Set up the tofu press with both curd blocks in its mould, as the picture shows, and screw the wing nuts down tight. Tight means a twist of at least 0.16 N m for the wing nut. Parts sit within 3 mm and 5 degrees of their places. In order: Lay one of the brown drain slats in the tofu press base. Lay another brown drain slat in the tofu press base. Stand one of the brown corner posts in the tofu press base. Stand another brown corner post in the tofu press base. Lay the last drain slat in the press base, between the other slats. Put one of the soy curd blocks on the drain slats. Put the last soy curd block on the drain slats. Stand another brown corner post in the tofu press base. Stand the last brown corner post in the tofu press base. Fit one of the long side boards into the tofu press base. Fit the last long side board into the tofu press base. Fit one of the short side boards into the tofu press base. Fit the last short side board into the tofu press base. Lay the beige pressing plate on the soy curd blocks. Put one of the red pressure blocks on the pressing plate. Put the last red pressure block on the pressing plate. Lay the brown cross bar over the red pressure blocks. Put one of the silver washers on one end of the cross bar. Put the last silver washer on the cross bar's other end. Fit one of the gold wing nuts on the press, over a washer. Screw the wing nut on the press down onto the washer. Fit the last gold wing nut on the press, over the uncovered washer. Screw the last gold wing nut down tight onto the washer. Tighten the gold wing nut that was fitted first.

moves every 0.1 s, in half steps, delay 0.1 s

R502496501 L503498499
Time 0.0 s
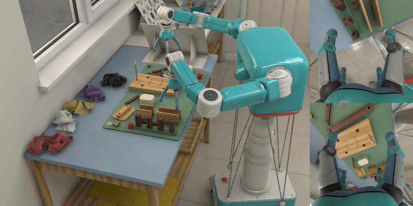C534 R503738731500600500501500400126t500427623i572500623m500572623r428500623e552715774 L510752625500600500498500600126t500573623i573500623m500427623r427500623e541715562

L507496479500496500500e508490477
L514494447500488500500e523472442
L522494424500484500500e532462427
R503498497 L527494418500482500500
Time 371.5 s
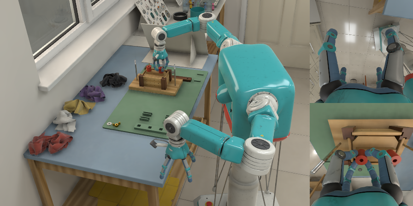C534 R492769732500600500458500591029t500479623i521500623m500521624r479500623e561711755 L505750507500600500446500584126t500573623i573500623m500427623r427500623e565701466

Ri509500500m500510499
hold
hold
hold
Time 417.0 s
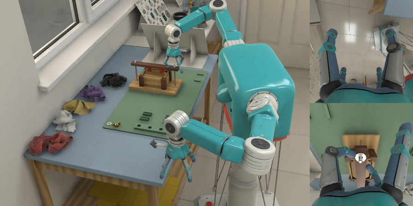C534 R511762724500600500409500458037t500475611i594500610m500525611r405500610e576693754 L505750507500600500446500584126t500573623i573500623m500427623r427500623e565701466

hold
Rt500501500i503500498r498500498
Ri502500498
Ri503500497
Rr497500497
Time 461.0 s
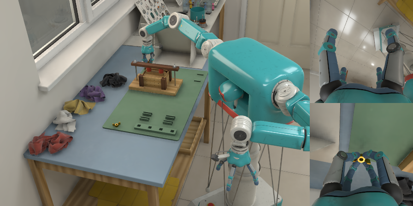C534 R472790795500600501424501435013t500487621i513500621m500513621r487500621e522704752 L558750495500600500416500555126t500573623i573500623m500427623r427500623e629701482

R496462489500482500500
R495464487498470499500
R494464484498464499500
R494466480500464500500
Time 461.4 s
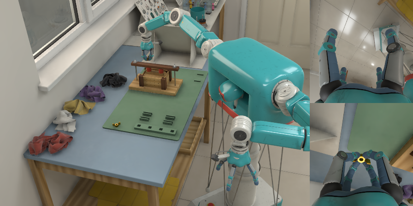C534 R471782793500600500436501423013t500487621i513500621m500513621r487500621e523699752 L558750495500600500416500555126t500573623i573500623m500427623r427500623e629701482

R494466480500464500500
R494466480500464500500i493500497
R496466479500464500500
R496466479498464499500
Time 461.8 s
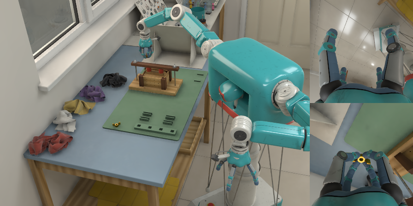C534 R470775788500600501459501409013t500487621i513500621m500513621r487500621e525693751 L558750495500600500416500555126t500573623i573500623m500427623r427500623e629701482

R496466479498464499500
R494466480500464500500
R494466480499466502500
R494466480499466502500
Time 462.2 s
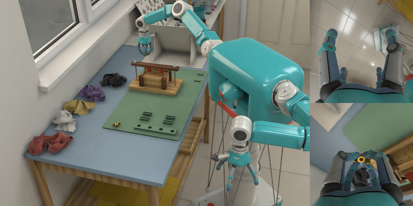C534 R469769784500600500485500401013t500487621i513500621m500513621r487500621e527688750 L558750495500600500416500555126t500573623i573500623m500427623r427500623e629701482

R494468480500464500500
R493468482500464500500
R493466482498464499500
R492466479498464499500
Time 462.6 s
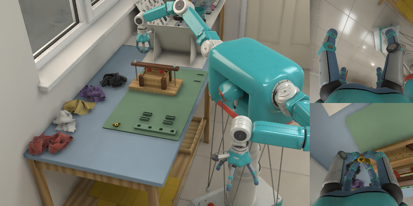C534 R467762779500600500512500401013t500487621i513500621m500513621r487500621e529685749 L558750495500600500416500555126t500573623i573500623m500427623r427500623e629701482

R494468480500464500500
R493470477500464500500
R491472474500464500500
R491476474500468500500
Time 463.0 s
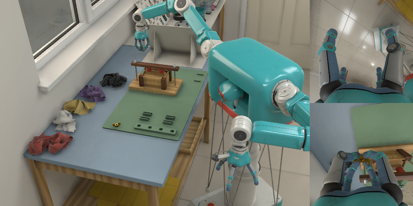C534 R465756774500600500539500408013t500487621i513500621m500513621r487500621e530683749 L558750495500600500416500555126t500573623i573500623m500427623r427500623e629701482

R495484482500480500500
hold
hold
hold
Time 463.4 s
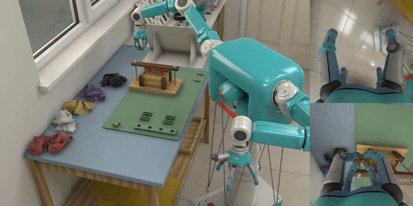C534 R464754771500600500550500414013t500487621i513500621m500513621r487500621e530682749 L558750495500600500416500555126t500573623i573500623m500427623r427500623e629701482

R497494488500486500500
R492490473500470500500
R490490467500464500500
R490490467500464500500
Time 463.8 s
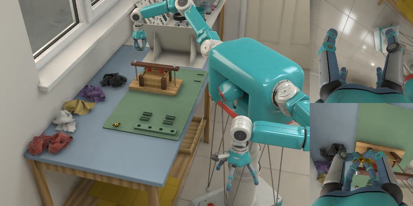C534 R462753767500600500565500424013t500487621i513500621m500513621r487500621e530682748 L558750495500600500416500555126t500573623i573500623m500427623r427500623e629701482

R491492466500464500500
R489492465497464501500
R488492462498464499500
R488492462500464500500
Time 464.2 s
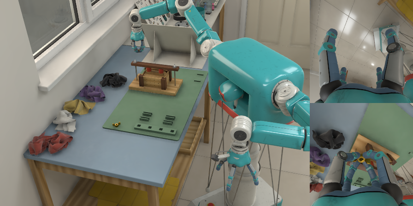C534 R460751759500600500583500444013t500487621i513500621m500513621r487500621e530683749 L558750495500600500416500555126t500573623i573500623m500427623r427500623e629701482

R489492465500464500500t500507496i494500497r511500494
R488492467500466500500
R488492467499478502500
R488492467499490502500t500506497i495500498r510500495
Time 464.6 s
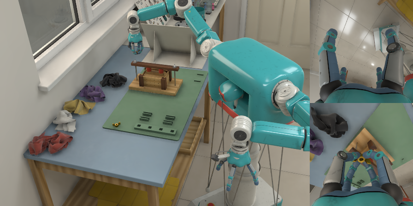C534 R457751751500600500594500465013t500487621i514500621m500513621r487500621e528684749 L558750495500600500416500555126t500573623i573500623m500427623r427500623e629701482

R489492469500496500500
R492494473
R495502482
R496508494
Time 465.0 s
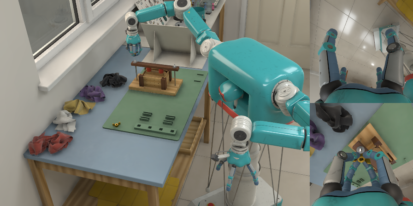C534 R455750745500600500594500467013t500486621i514500622m500513621r487500621e527686749 L558750495500600500416500555126t500573623i573500623m500427623r427500623e629701482

R498510499
R501510503
R502508501
R502506501
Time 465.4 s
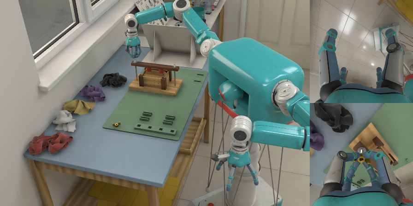C534 R455753745500600500594500467013t500486621i514500622m500513621r487500621e526687749 L558750495500600500416500555126t500573623i573500623m500427623r427500623e629701482

R502506501
R502504501
R502502501
R501500498
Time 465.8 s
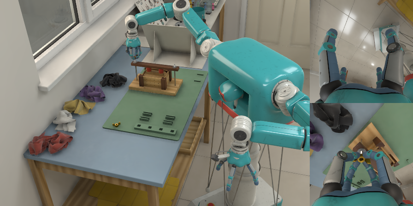C534 R455755745500600500594500467013t500486621i514500622m500513621r487500621e526687749 L558750495500600500416500555126t500573623i573500623m500427623r427500623e629701482

R501500498
hold
hold
R502496501
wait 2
R501498503
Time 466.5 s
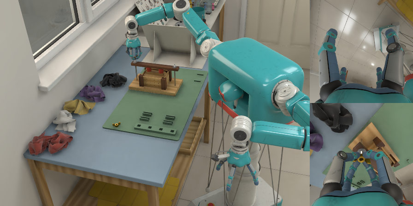C534 R455755745500600500594500467013t500486621i514500622m500513621r487500621e526687749 L558750495500600500416500555126t500573623i573500623m500427623r427500623e629701482

R501500503
R502500501
hold
hold
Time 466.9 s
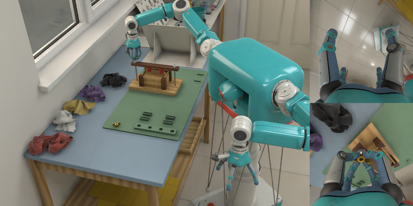C534 R455756745500600500594500467013t500486621i514500622m500513621r487500621e526688749 L558750495500600500416500555126t500573623i573500623m500427623r427500623e629701482

R502496501
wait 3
R502498501
hold
R504498502
R502498501
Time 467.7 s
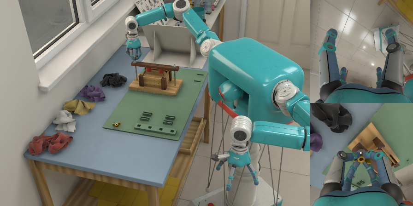C534 R455756745500600500594500467013t500486621i514500622m500513621r487500621e526687749 L558750495500600500416500555126t500573623i573500623m500427623r427500623e629701482

R502498501
R500498500
R502498501
R502498501
hold
R501498498
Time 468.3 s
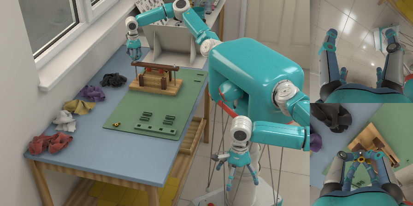C534 R455757746500600500594500467013t500486621i514500622m500513621r487500621e526687749 L558750495500600500416500555126t500573623i573500623m500427623r427500623e629701482

R501500498
hold
R500500500
hold
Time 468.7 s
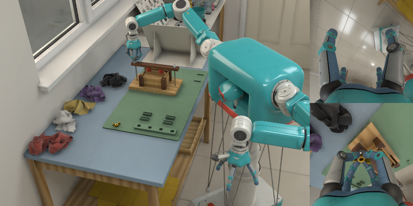C534 R455757745500600500594500467013t500486621i514500622m500513621r487500621e526688749 L558750495500600500416500555126t500573623i573500623m500427623r427500623e629701482

R499498502
hold
R501498503
hold
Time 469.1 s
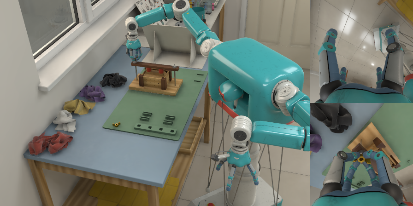C534 R455758746500600500594500467013t500486621i514500622m500513621r487500621e526688749 L558750495500600500416500555126t500573623i573500623m500427623r427500623e629701482

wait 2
Rt500507496i494499498m501491495r510499495
R502498501i494499498m501491495r510499495
R504500502i494499498m501490495r510499495
Ri494499497m501490495r510499495
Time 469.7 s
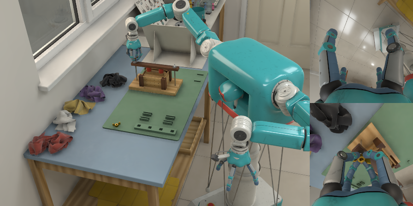C534 R455758746500600500594500467013t500487621i514500622m500513621r487500621e526688749 L558750495500600500416500555126t500573623i573500623m500427623r427500623e629701482

R502500501i494499497m501491495r510499495
Rt500508495i493499496m501489493r512499493
R502500501t500507496i495499497m501491495r510499495
R502500501i495499497m501491495r510499494
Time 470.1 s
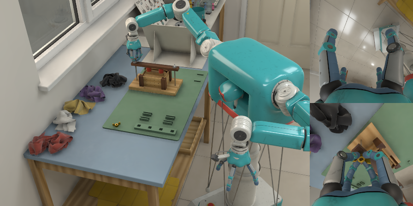C534 R455758746500600500594500467012t500487621i513500622m500512621r488500621e526688749 L558750495500600500416500555126t500573623i573500623m500427623r427500623e629701482

R502500501i495499498m501491496r510499495
Rt500508496i493499497m501489495r512499494
Rt500510495i491499496m501487493r514499492
Ri490499495m501486492r515499491
Rt500510494i490499495m501487492r514499491
Ri491499495m501487492r514499491
Ri491499496m501487493r514499492
Ri491499496m501487493r514498492
R502496501500504500500t500511494i490499495m501486492r515498491
